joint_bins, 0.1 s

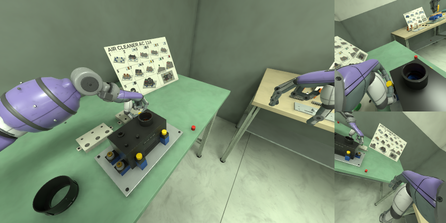R joints 113 91 -62 117 99 -71 1, 439 -349 1052, 0 0 -100, 90 44 0, 75, tips 15 2 124, 24 92 125, 6 91 125, -10 40 66. L joints 92 49 -58 102 81 -62 12, 543 110 929, -12 -21 -97, -78 62 -4, 5, tips 18 -32 106, 18 -61 108, 7 -45 63, -11 -43 56. Torso joints 380. Base. Head 0 41. Camera 186 0 1267, 75 0 -66, 0 -100 0

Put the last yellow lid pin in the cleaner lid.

128 128 128 128 128 128 128 198 128 128 128 128 128 128 128 128 128 128 128 128 127 129 128 131 125 130 129 0 128 130 129 128 126 129 128 128 128 128 128 128 128 128 128 128 128 128
